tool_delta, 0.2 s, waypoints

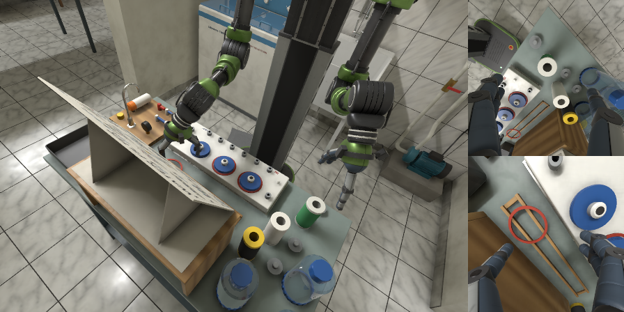R -115 652 546, 1 100 0, 91 -1 41, 105, tips 0 -61 145, 12 60 146, -12 60 146. L 335 495 363, 0 100 0, -1 0 -100, 126, tips 0 75 145, 12 -74 147, -12 -74 147. Base. Camera 750, 9 76 65, 99 -12 0

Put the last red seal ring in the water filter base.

R514457535501500500501t500500500i500500500m500500500 L500500500500500499500 B500500500
